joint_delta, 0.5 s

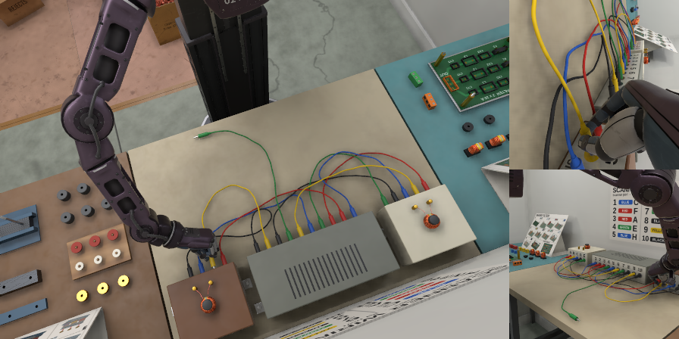R joints 58 52 -110 57 8 33 7, 523 -309 42, 61 -1 -79, 2 100 0, 1, tips 13 29 104, 13 49 106, 5 37 57, -8 35 50, -18 34 46. Torso joints 793. Base. Camera 696 -214 965, -34 11 -93, 42 91 -5

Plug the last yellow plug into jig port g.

R499499501499500500500502t500498500i500502500m500500500r500500500l500500500
